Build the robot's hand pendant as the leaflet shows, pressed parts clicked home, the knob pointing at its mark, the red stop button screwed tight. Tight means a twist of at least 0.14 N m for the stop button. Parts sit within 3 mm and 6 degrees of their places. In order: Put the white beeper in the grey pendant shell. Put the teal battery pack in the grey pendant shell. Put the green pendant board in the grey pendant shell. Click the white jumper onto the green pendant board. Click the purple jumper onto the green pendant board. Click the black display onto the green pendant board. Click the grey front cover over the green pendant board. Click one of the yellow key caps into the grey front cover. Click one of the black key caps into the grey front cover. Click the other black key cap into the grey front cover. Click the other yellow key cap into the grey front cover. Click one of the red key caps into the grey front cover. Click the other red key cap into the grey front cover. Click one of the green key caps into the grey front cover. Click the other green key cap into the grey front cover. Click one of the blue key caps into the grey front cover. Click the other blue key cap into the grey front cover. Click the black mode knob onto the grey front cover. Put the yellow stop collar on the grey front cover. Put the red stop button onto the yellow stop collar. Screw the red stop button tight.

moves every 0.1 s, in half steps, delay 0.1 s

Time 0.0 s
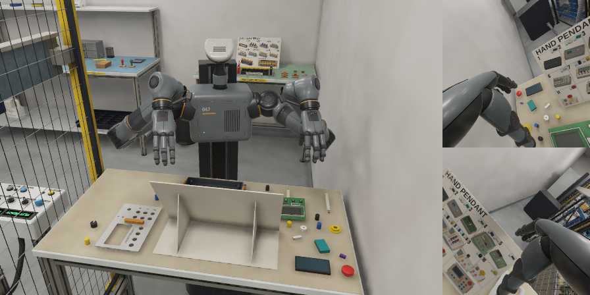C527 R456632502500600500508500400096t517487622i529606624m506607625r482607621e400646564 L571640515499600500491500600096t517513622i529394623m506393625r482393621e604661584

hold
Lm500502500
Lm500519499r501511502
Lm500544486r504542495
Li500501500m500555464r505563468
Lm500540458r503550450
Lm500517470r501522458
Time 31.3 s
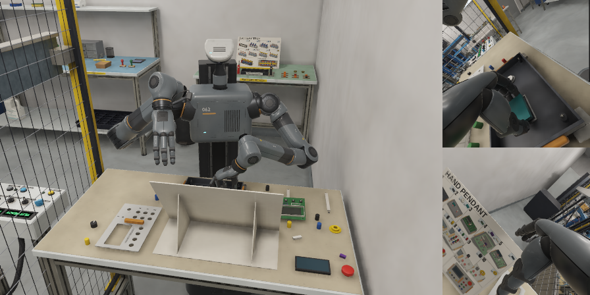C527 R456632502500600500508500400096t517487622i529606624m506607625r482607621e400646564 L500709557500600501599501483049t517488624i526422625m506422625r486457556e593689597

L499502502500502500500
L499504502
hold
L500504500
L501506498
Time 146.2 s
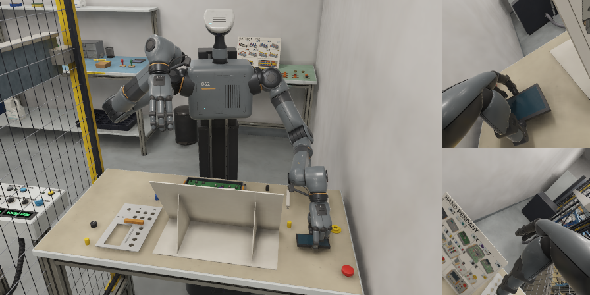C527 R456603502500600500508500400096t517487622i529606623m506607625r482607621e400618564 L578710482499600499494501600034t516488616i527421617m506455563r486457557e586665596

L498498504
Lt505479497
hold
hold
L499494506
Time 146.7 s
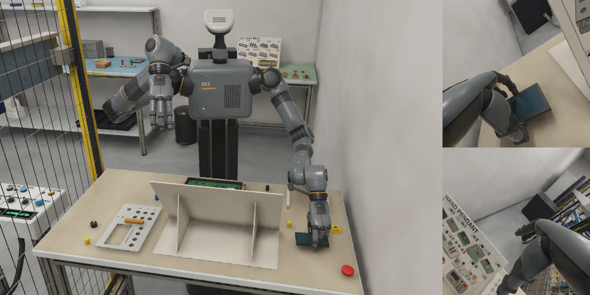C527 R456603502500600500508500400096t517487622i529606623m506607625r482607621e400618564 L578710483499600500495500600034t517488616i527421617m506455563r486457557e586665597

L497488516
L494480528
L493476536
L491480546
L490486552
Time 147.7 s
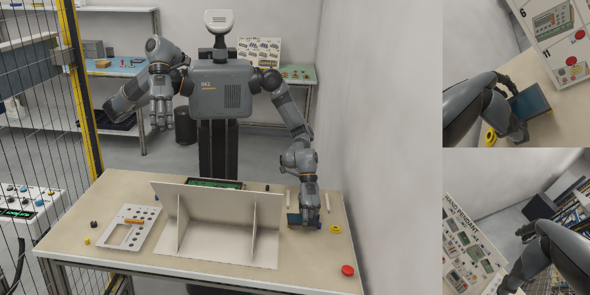C527 R456603502500600500508500400096t517487622i529606623m506607625r482607621e400618564 L573704504499600499495501600034t518488616i527421617m506455563r486457557e591670615

L480498555
L479498554
L478496551
L467498545
L458502536
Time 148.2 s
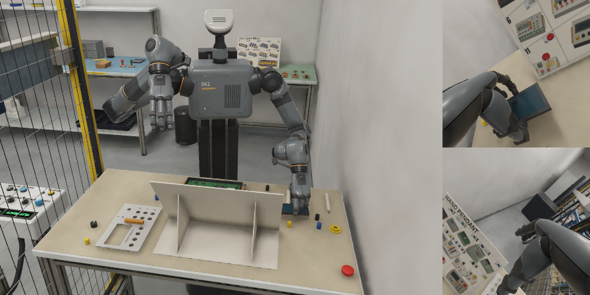C527 R456603502500600500508500400096t517487622i529606623m506607625r482607621e400618564 L567703519499600499495501600034t518488617i527421617m506455563r486457557e591673627

L450502528500502500500t502479496
L448500525
L448498523502502501500
L449498526502504501500
L449498526
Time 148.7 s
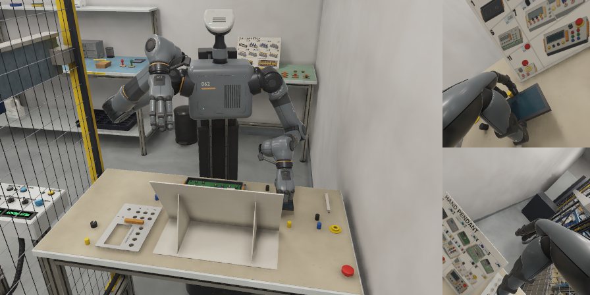C527 R456603502500600500508500400096t517487622i529606623m506607625r482607621e400618564 L554703526499600500496500600034t516488616i527421617m506455563r486457557e587675632

L452498525
L450498524500502500500
L448498525e488506503
L446498529500502500500
L446500529
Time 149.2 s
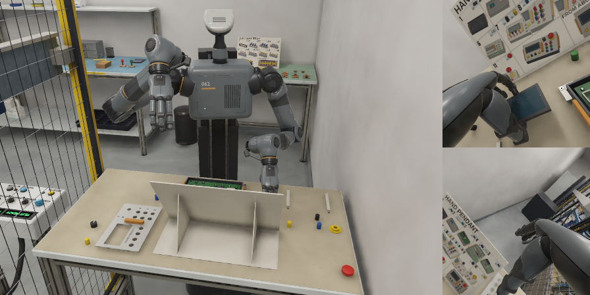C527 R456603502500600500508500400096t517487622i529606623m506607625r482607621e400618564 L540703533499600500498500600034t516488616i527421617m506455563r486457557e583677634

L449502528502502501500
L451500527
L449498526500502500500
L447500527500502500500
L445500526
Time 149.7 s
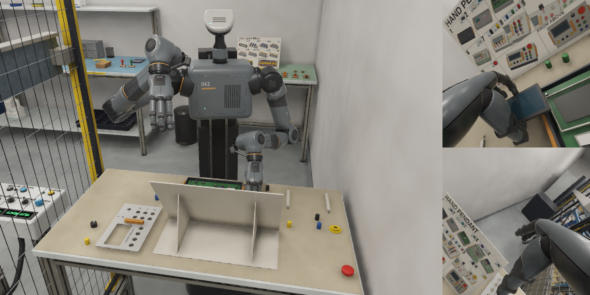C527 R456603502500600500508500400096t517487622i529606623m506607625r482607621e400618564 L526703540499600500500500600034t516488616i527421617m506455563r486457557e577680635

L447500527500502500500
L448500525500504500500
L449498526
L450498524
L451500522
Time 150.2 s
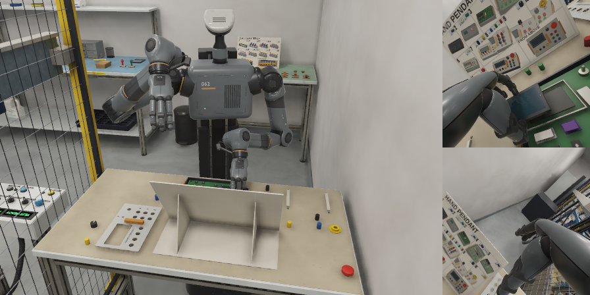C527 R456603502500600500508500400096t517487622i529606623m506607625r482607621e400618564 L511703547499600500501500600034t516488616i527421617m506455563r486457557e571682635

L455508517500502500500
L465516511e491502496
L480516506
L492512503
L497506503
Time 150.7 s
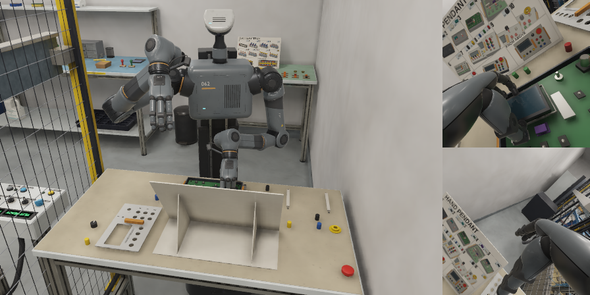C527 R456603502500600500508500400096t517487622i529606623m506607625r482607621e400618564 L502706550500600500502500600034t516488616i527421617m506455563r486457557e566682634

hold
hold
hold
L498502499
L496504498
L496502498
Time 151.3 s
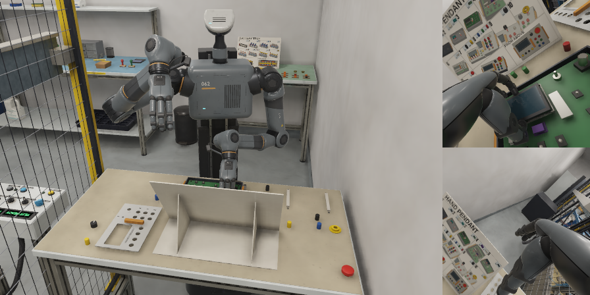C527 R456603502500600500508500400096t517487622i529606623m506607625r482607621e400618564 L502707550499600500502500600034t516488616i527421617m506455563r486457557e566683635

L497502497t504479497
hold
hold
L500500500
hold
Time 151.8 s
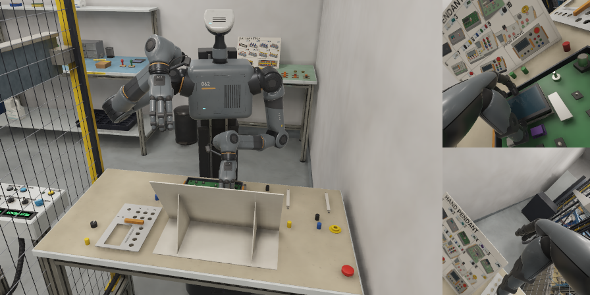C527 R456603502500600500508500400096t517487622i529606623m506607625r482607621e400618564 L501707550499600500502500600034t517488617i527421617m506455563r486457557e566683634

hold
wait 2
L499500502
hold
L500500500
hold
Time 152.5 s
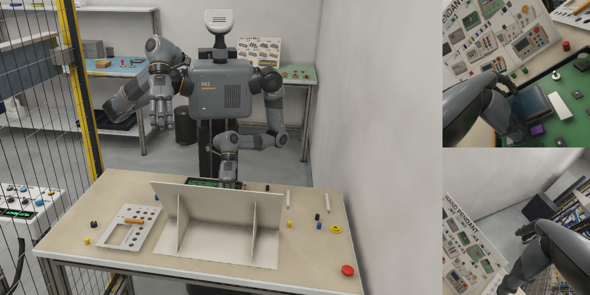C527 R456603502500600500508500400096t517487622i529606623m506607625r482607621e400618564 L501707550499600500502500600034t517488617i527421617m506455563r486457557e566683634

L500502500
L500504500
L500504500
hold
hold
hold
L499502502
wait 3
L499504502
hold
L499504502t505479496
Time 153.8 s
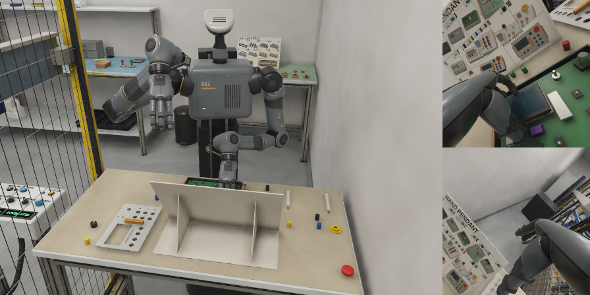C527 R456603502500600500508500400096t517487622i529606623m506607625r482607621e400618564 L501708550499600500502500600034t516488617i527421617m506455563r486457557e566683635

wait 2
L499502502t505474494i498523493
L499500502t504480496i498519495
L497498501t501493499i499507499
L497496501t500501501i500500501
L497494501t500501502i500499502
L499492502t500501503i500499504
L500488500t500502504i500499504
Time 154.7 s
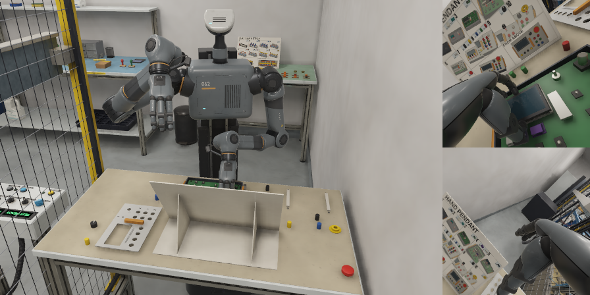C527 R456603502500600500508500400096t517487622i529606623m506607625r482607621e400618564 L501708550499600500502500600037t516490617i527418619m506455563r486457557e566683635

L500484500i500500503
L500482500
L500484500t501501497i500498496m500501512r500503510
L500490500t501497490i500504488
Lt501492487i500507487
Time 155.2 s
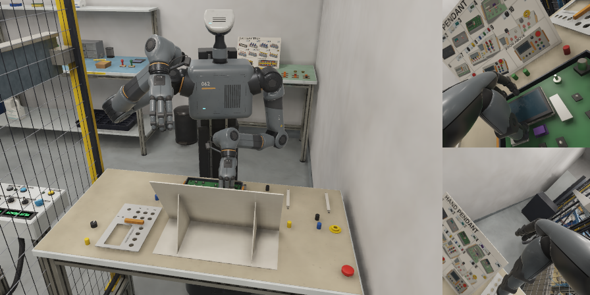C527 R456603502500600500508500400096t517487622i529606623m506607625r482607621e400618564 L501704550499600500502500600038t516491621i527417622m506456566r487459559e565683634

L500502500t500491490i499509491
L502508501t500490495i499510497
L502510501t500491499i499511500
L500506500t500491500i499505500
L500504500t500495500
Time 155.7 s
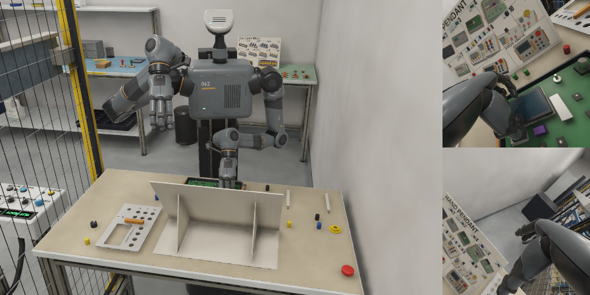C527 R456603502500600500508500400096t517487622i529606623m506607625r482607621e400618564 L501705550499600500502500600018t517478608i526431609m506456575r487460567e565683634

Lt501499499i500504498m500501499r500499499
Lt500504500i500502500m500501500r500499500
Lt500499500
Lt500496499i500503499m500500499r500500499
L500506500t500499500i500502501m500499500r500501500
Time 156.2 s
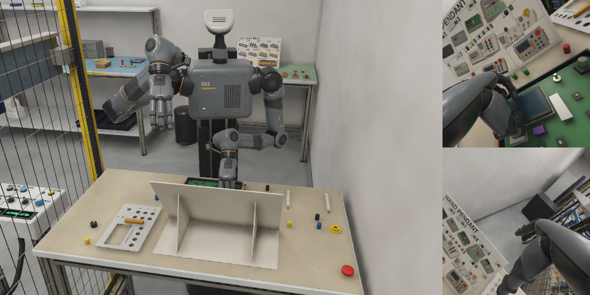C527 R456603502500600500508500400096t517487622i529606623m506607625r482607621e400618564 L501705550499600500502500600013t517475608i526435609m506457575r487459566e565683634

L500512500t500499500i500501500
L500512500t501492497i500507497m500500499r500500499
L500510500t500499500i500501500m500501500r500500501
L500508500t500498500i500502500r500500501
L499508502t499502502i500496502m500500501
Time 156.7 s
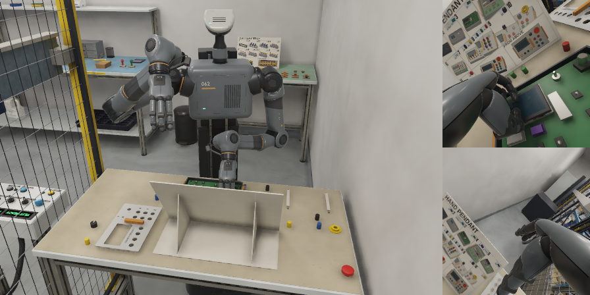C527 R456603502500600500508500400096t517487622i529606623m506607625r482607621e400618564 L501708550499600500502500600003t518468606i525441607m506456574r487460566e565683635

L499508502
L500508500
L503512499t500501501
L503514499
L503516499i500498501
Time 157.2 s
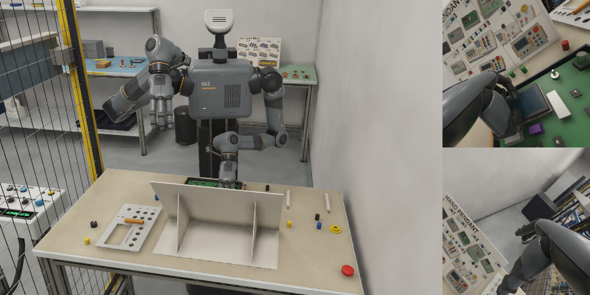C527 R456603503500600500508500400096t517487622i529606623m506607625r482607621e400618564 L501709550499600499502501600005t517469607i525439608m506456575r487460567e566683635

Lt500501502i500498502
hold
Lt500502502i500497502
Lt500502503
L503516499i500497503
hold
Li500496503
Lt500502503
L501520498
L502522496i500495503
L502524496t500502504
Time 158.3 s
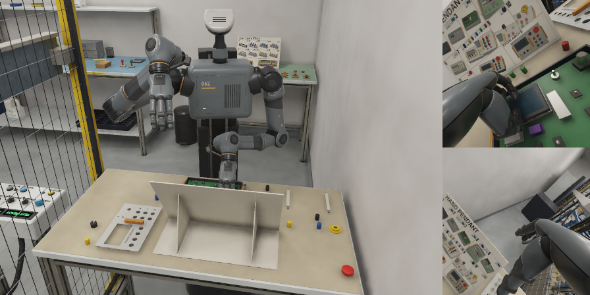C527 R456603503500600500508500400096t517487622i529606623m506607625r482607621e400618564 L501708550499600499502501600005t517469607i525439608m506456575r487460567e566683635

L501526498t500503504
L501528498i500494503
L501530498
hold
Lt501503505
Li501494504
L502530496i501493504
Lt501504505
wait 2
L501520498
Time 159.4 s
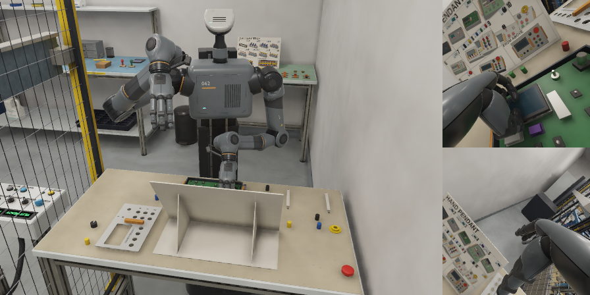C527 R457603503500600500508500400096t517487622i529606623m506607625r482607621e400618564 L501708550498600499502501600005t517469607i525438608m506456575r487460567e566683635

L503506499t501505506i501492504
L510480493e503500488
L519456486t500508504i501493502
L539448476500498500500t499503499i500500499
L556460468t499499496i500504497
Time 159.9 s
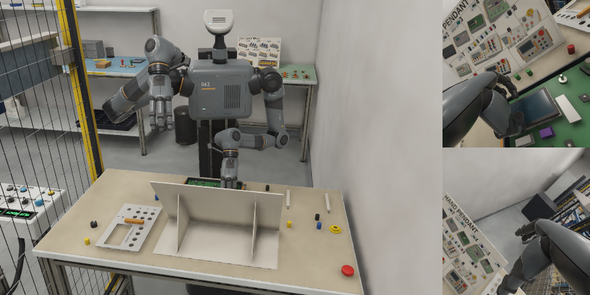C527 R456604502500600500508500400096t517487622i529606623m506607625r482607621e400618564 L504702548499600500502500600016t518475612i526430612m506456575r487460567e566683633

L564482458500496500500
L569500452500494500500t500499497i500502498
L567506451500492500500
L567504453498492499500t500501499i500499500
L568504454498492499500t500501500
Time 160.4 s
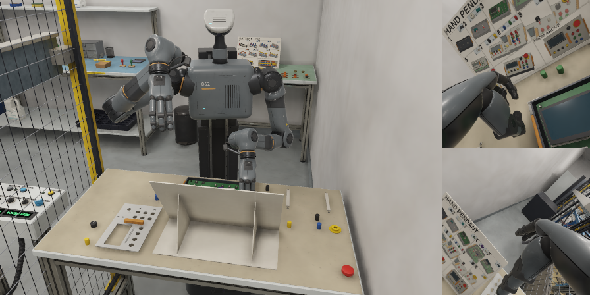C527 R456603502500600500508500400096t517487622i529606623m506607625r482607621e400618564 L522699536499600500497500600012t517474607i526434609m506456575r487460567e571681630

L568504454500492500500t500501500i500499500
L569502452500494500500t500501500e525490478
L568502449498494499500t500501500i500499500
L568502449498492499500t500501500
L569498452500492500500t500502500i500498500
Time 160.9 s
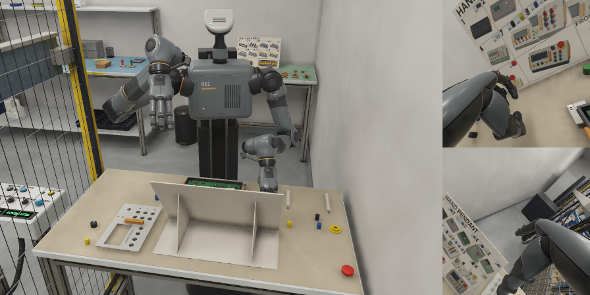C527 R456603502500600500508500400096t517487622i529606623m506607625r482607621e400618564 L541700523499600500491500600014t517475607i526432609m506456575r487460567e577679625

L569500452500492500500
L569504452499494497500
L565504456498494499500
L556502461498494499500
L540502474500496500500
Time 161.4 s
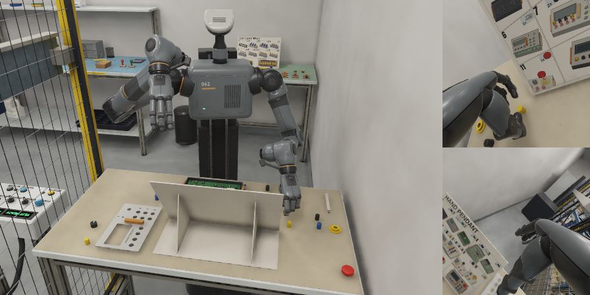C527 R456603502500600500508500400096t517487622i529606623m506607625r482607621e400618564 L559701511499600500484500599016t517477607i526431609m506456575r487460567e581676619

L522502485500498500500
L509502495
hold
hold
L499498502
R500490500e500490500 L499490502e504488502
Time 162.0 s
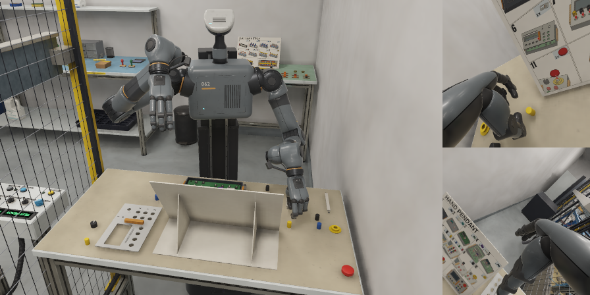C527 R456603502500600500508500400096t517487622i529606623m506607625r482607621e400618564 L564701508499600500483500599016t517477607i526431609m506456575r487460567e582675616

R500472500e500474500 L500474500e504472500
R499458502e500460500 L500458500e503460499
R499454502e501456498 L501452503e500458500
R500456500e500458500 L502456501e500458500
R500466500e499464502 L500468500e499460502
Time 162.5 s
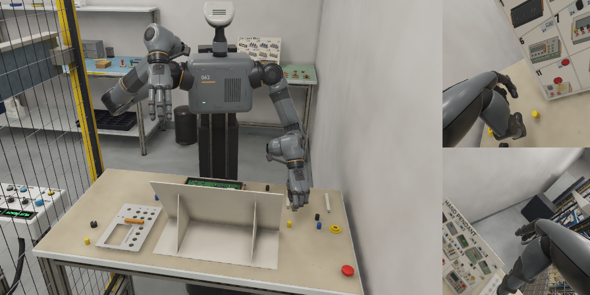C527 R456594502500600500508500400096t517487622i529606623m506607625r482607621e400610563 L564692508499600500483500599016t517477607i526431609m506456575r487460567e583668616

R500484500 L498484499
hold
L500500500
hold
hold
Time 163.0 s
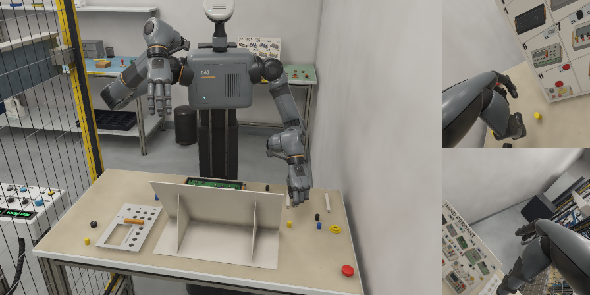C527 R456591502500600500508500400096t517487622i529606623m506607625r482607621e400606564 L563689508499600500483500599016t517477607i526431609m506456575r487460567e583663616

hold
Rm500496500
Rm500476498r501485501
Rm500450481r504457493
Ri500499500m500446457r505439466
Rm500467458r503453449
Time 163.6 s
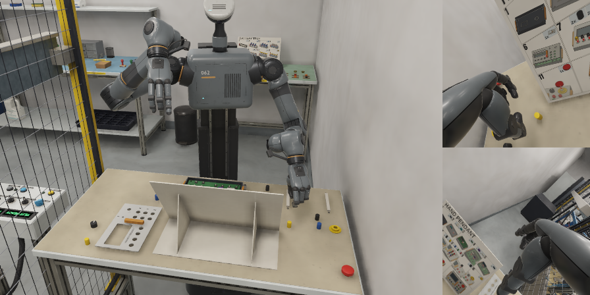C527 R456591502500600500508500400082t517487622i529606624m506566613r485574618e400606564 L563688508499600500483500599016t517477607i526431609m506456575r487460567e583663616

Rm500488475r501479459
hold
Rm500499495r500499494
Rt500501500r500501496
R495508502r500501497e484494512
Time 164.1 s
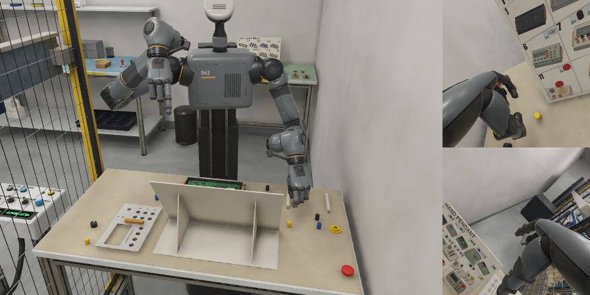C527 R456591502500600500508500400071t517487622i529605624m506544577r487539569e400606564 L563688508499600500483500599016t517477607i526431609m506456575r487460567e583663616

R489520506500502500500t500503501i500496502e467490525
R474542515500506500500t500504501e447488547
R461562520500510500500t500504501i500494501e431486568
R452574525500510500500t500503501i500496501e431494579
R448578525501510498500t500512503i499488502m500500498r500500498
